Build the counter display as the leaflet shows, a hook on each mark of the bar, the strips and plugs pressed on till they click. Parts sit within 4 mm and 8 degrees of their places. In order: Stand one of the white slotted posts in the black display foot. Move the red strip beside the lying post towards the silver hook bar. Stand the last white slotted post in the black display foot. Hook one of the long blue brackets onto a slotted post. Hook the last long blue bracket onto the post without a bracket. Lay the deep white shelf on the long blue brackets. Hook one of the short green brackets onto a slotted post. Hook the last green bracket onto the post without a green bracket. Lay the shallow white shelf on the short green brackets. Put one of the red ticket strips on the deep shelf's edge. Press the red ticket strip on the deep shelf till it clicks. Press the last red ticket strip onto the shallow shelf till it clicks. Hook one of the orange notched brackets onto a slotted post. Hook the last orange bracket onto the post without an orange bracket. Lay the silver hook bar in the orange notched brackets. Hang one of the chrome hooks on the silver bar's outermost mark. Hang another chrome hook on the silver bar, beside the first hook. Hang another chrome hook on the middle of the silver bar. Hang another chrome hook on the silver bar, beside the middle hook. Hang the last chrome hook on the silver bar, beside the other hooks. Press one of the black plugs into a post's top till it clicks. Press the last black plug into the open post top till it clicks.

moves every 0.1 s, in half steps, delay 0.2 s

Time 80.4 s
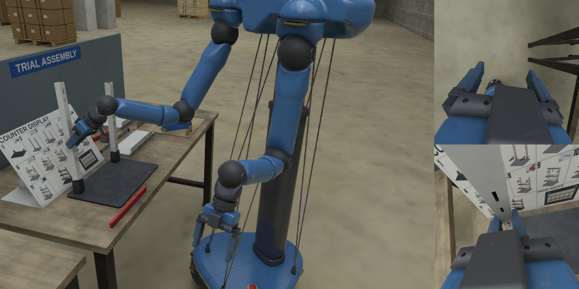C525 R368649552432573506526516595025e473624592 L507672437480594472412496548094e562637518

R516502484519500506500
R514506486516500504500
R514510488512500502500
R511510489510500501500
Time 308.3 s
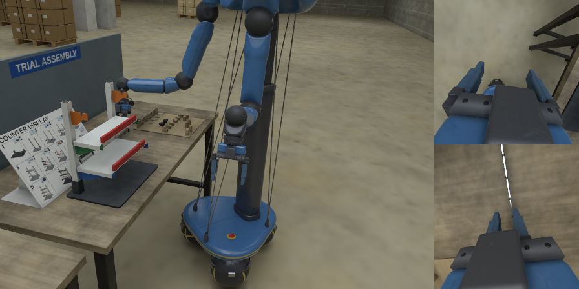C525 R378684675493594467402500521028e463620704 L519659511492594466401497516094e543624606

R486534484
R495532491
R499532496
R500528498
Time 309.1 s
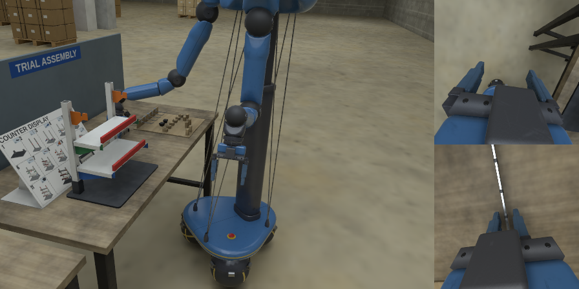C525 R374697669493594467402500522028e453617701 L519659511492594466401497516094e543624606

R500500500500500500472
hold
hold
hold
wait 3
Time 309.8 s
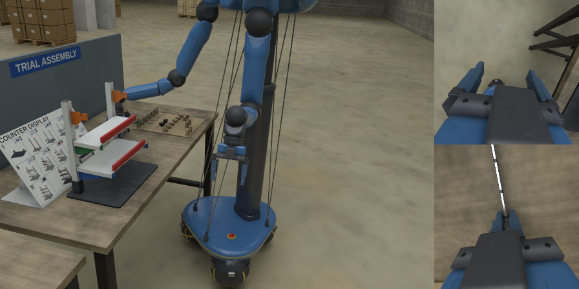C525 R374697669493594467402500522009e453617701 L519659511492594466401497516094e543624606

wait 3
R502482500
R502462500
R500444502
R502436502
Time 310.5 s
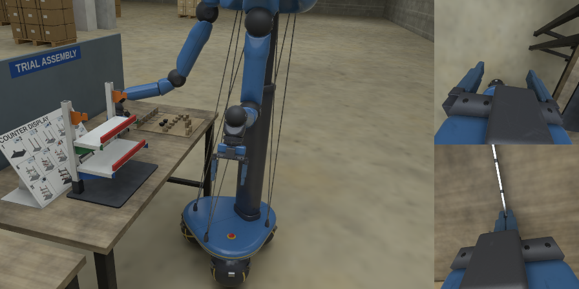C525 R374696669493594467402500522006e454617701 L519659511492594466401497516094e543624606

R502442500
R502456500
R502476500
R500492500
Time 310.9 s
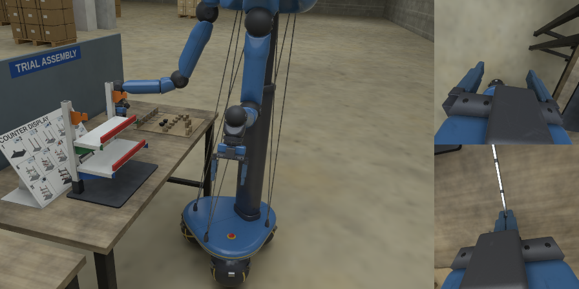C525 R374684670492594468402500522006e457618702 L519659511492594466401497516094e543624606

hold
hold
hold
hold
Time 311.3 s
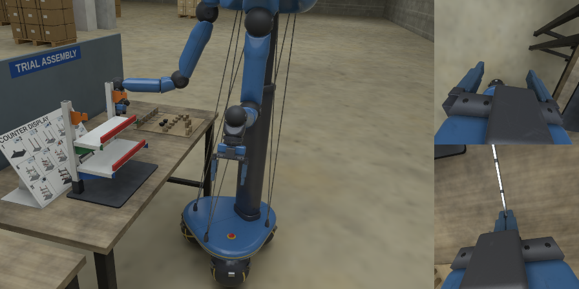C525 R374681670493594467402500522006e458618702 L518659511492594466401497516094e543624606

R500492500 L502496500
R500482500e500484500 L500484500e500484500
R500468500e500466500 L500468500e500466500
R502454500e502458500 L502454500e500458500
R502444500e502460500 L502448500e498458498
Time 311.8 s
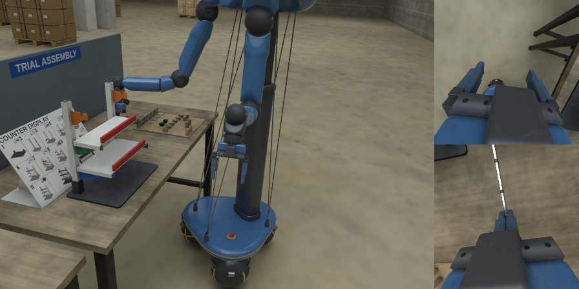C525 R374677669493594467402500522006e457615702 L518655511492594466401497516094e543621606

R502450500e502460500 L502452500e500460498
R500456500e500460500 L500458500e500460500
R500458500e500460500 L500460500e500460500
R500458500e500460500 L500462500e500460500
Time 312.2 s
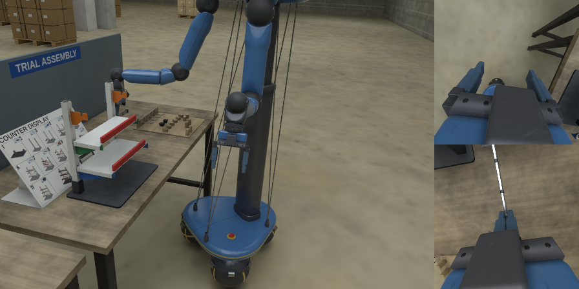C525 R374668669493594467402500522006e458608702 L519646511492594466401497516094e543614605

R500460500e500460500 L502462500e500460502
R502464500e500460500 L502466500e500460502
R502474500e500464500 L502476500e501464504
hold
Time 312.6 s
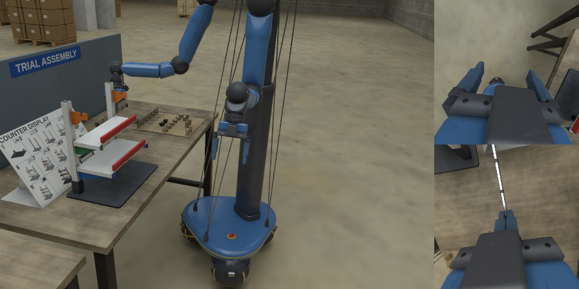C525 R374659669493594467402500522006e458599702 L519637511492594466401497516094e543605605

L500498500
hold
hold
hold
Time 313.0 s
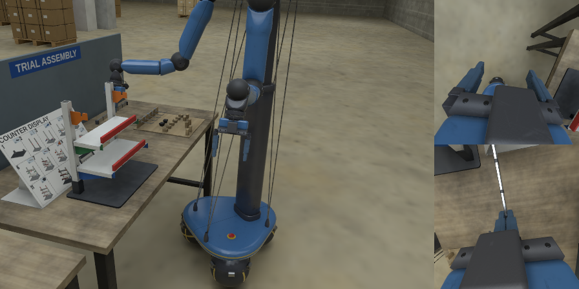C525 R374657669493594467402500522006e458595702 L519635511492594466401497516094e543601606

R509476477
R515456449500502502500
R515440431
R512428425
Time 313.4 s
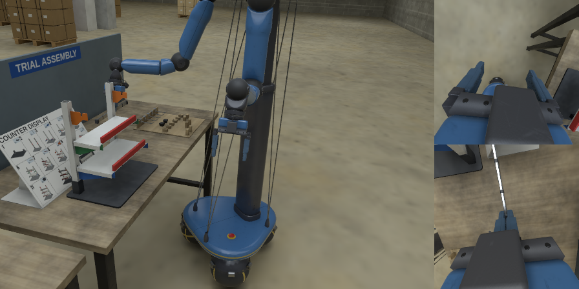C525 R375654666492594468402500522006e458595701 L518635511492594466401497516094e543601606

R504420424498500500500
R497416427
R494416433498500500500
R494416435
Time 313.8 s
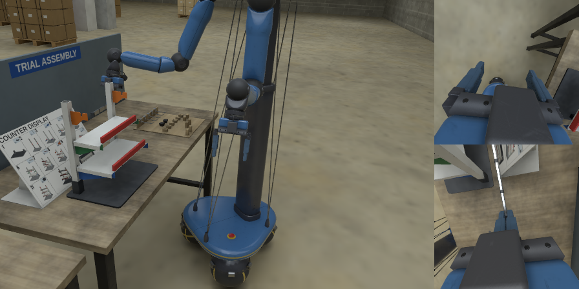C525 R377639650491594468403499523006e458594696 L519635511492594466401497516094e543601606

R496414433498500502500
R498412433
R503412432500502500500
R505414430
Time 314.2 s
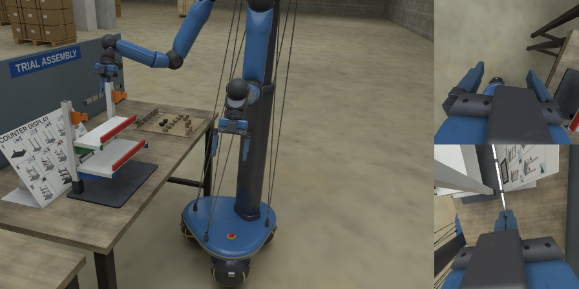C525 R376620635491594467403499523006e451590689 L518635511492594466401497516094e543601606

R507418426
R514422425498500500500
R530432425498502500500
R548446425
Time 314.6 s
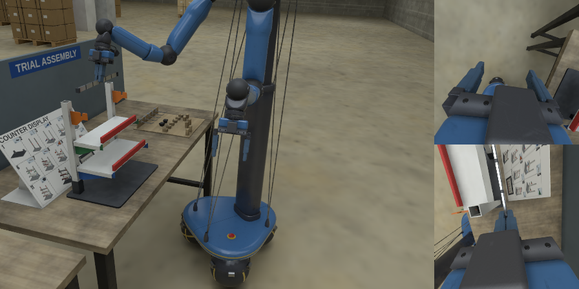C525 R377602619491594467403499524006e444583679 L519635511492594466401497516094e543601606

R566464428
R579482433498500500500
R585504446
R586522459500502498500
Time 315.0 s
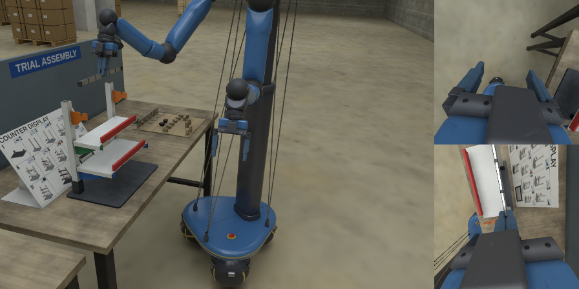C525 R389593603490594467403499525006e445579668 L519635511492594466401497516094e543601606

R570530471
R551524480
R527512491
hold
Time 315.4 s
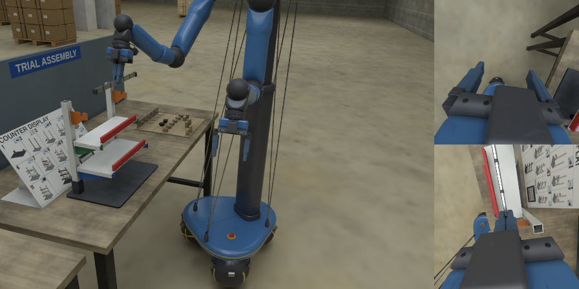C525 R405598594491594467404500527006e455583666 L519635511492594466401497516094e543601606

hold
hold
R488504480
R477510459
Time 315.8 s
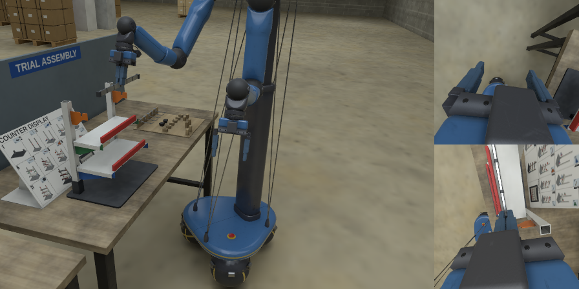C525 R407599593491594467404500526006e457584666 L519635511492594466401497516094e543601606

R469514446
R465516441 L500500500
R463518443500498502500
R466518449
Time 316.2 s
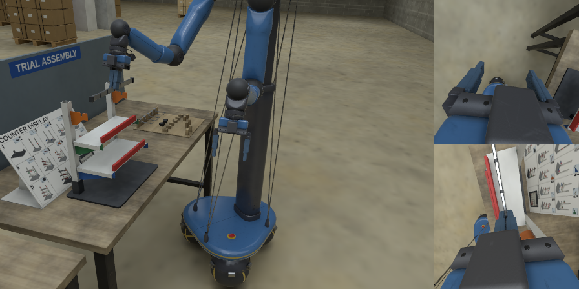C525 R401602582491594468404500526006e453578660 L519635511492594466401497516094e543601606

R478520467
R492522485
R499518496
R500512500
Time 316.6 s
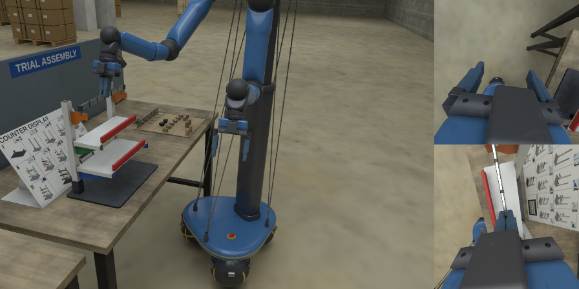C525 R396608574491594467403499526006e450572655 L518635511492594466401497516094e543601606

R500508502
R502508500
R502508500
R502510502
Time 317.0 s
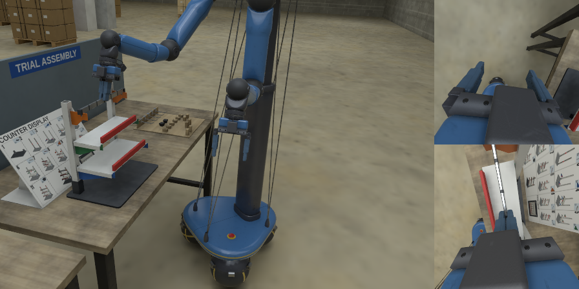C525 R395610574490594467403499526006e450573655 L519635511492594466401497516094e543601606

R502510502
R502506500
hold
R502502500
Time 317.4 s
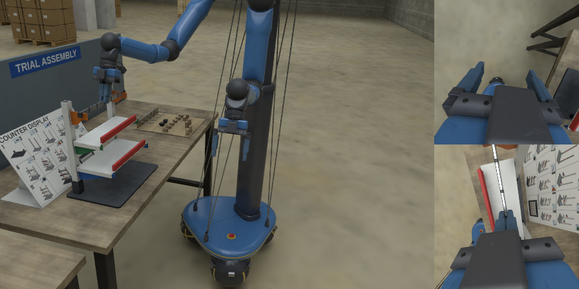C525 R395612575491594468403499526006e450573656 L519635511492594466401497516094e543601606

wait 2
R502496500
R502488500
R502480500
R502476500
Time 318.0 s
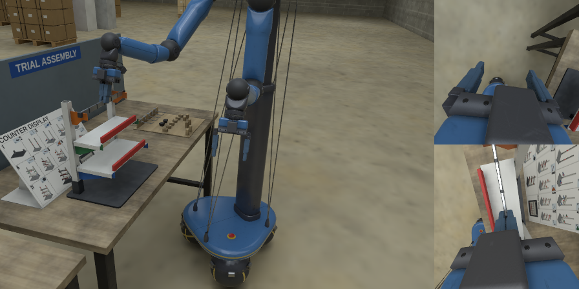C525 R395612575490594468403499526006e450573656 L519635511492594466401497516094e543601606

R500482498
R501492496
R501504496
R500510498
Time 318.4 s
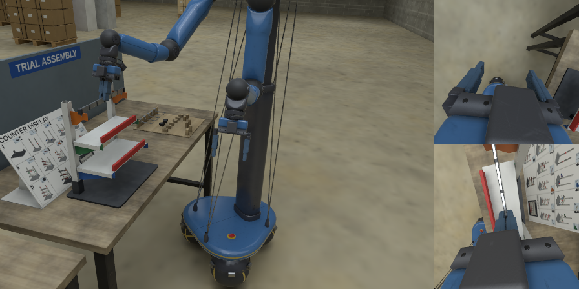C525 R395609574491594467403499525006e450573655 L519635511492594466401497516094e543601606

R500512500
R502514502
R504510502
R502506500
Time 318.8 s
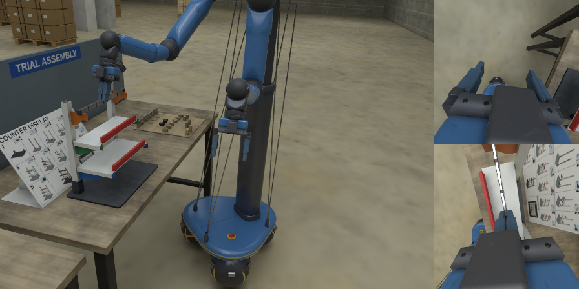C525 R395611574490594467403499526006e450573655 L518635511492594466401497516094e543601606

hold
hold
hold
R500498500500500500500
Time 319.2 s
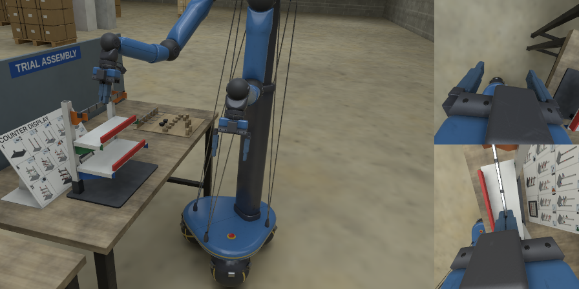C525 R395612574490594467403499526006e450573655 L519635511492594466401497516094e543601606

hold
hold
hold
R500500500500500500522
hold
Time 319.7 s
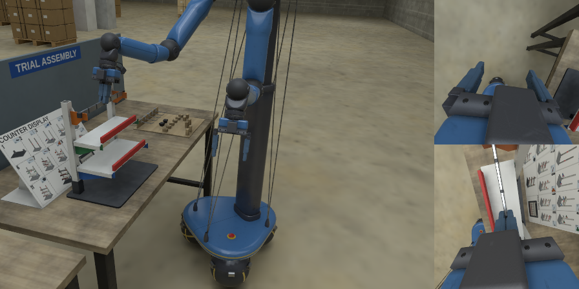C525 R395612574490594468403499526006e450573655 L519635511492594466401497516094e543601606

hold
hold
hold
hold
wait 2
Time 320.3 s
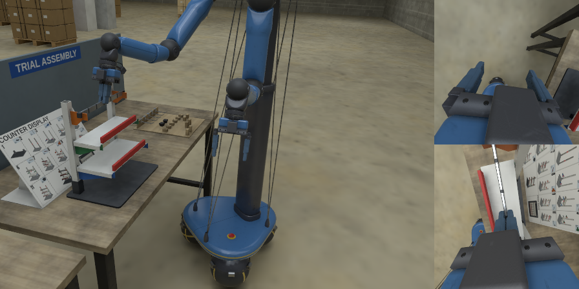C525 R395612574490594468403499526012e450573655 L519635511492594466401497516094e543601606

hold
R502480500
R500458502500500498500
R486450512500504498500
